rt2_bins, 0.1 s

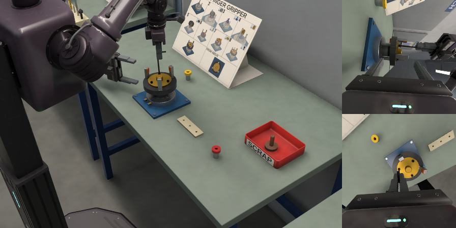R 491 -16 187, 0 0 -100, -60 -80 0, 4. L 425 69 107, 34 -94 0, 0 0 100, 86. Base. Camera -347 -1036 963, 51 59 -63, 73 -68 -4

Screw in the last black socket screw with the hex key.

0 129 128 127 128 128 128 255 128 128 128 128 128 128 56 128 128 128
